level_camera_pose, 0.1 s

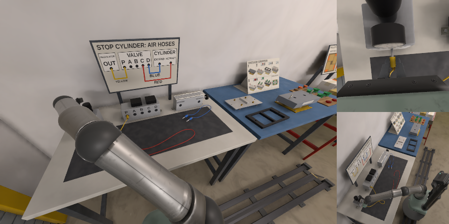R -469 490 471, -11 94 32, 95 0 31, 14. Base. Head -18 39. Camera 1398, 0 63 78, 100 0 0
R383623368489594532595500531014 B500500500 E500500

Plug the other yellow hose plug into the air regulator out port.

R381623372489593534595500531000 E501500
